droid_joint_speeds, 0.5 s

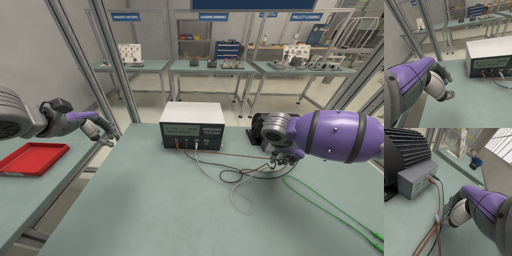R joints 109 53 -106 102 59 -99 141, 489 -328 93, 5 1 -100, 5 -100 -1, 7, tips 17 27 126, 22 51 123, 6 49 123, -10 43 56. L joints 123 90 -96 135 66 -62 79, 433 277 240, 12 -35 -93, -94 -34 0, 23, tips 15 -27 124, 24 -65 125, 6 -66 125, -10 -40 66. Torso joints 471. Base. Camera 153 6 521, 78 4 -63, 5 -100 0

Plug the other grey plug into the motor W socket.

[0.01, 0.12, -0.02, -0.25, 0.01, 0.12, -0.16, 1.00, -0.002, -0.013, 0.010, 0.002, 0.005, 0.004, 0.002, -0.001, 0.004, 0.000, -0.006, 0.020, 0.00, 0.01, 0.00, -0.01, 0.01, 0.00, -0.01, 0.75, 0.000, 0.000, 0.000, 0.000, 0.000, 0.000, 0.000, 0.000, 0.000, 0.000, 0.000, 0.000, -0.001, 0.000, -0.001, -0.003]
